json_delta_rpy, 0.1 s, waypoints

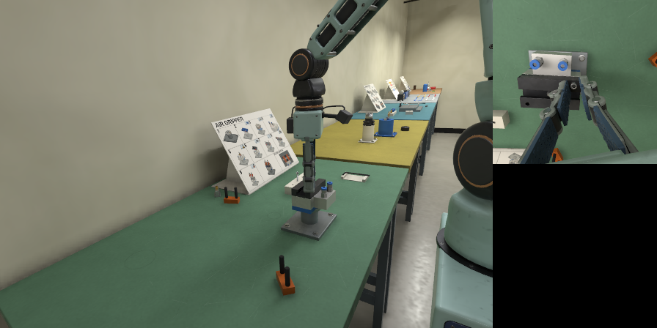R 373 -100 144, 0 0 -100, -30 95 0, 18. Base. Camera 115 488 400, 58 -76 -30, -80 -59 -8

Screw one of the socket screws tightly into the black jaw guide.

{"arm": {"position": {"x": 0.1, "y": -0.1, "z": 0.0}, "rotation": {"roll": 0.0, "pitch": 0.0, "yaw": 24.1}}, "base": {"forward": 0.1, "left": 0.0, "turn_left": 0.0}}
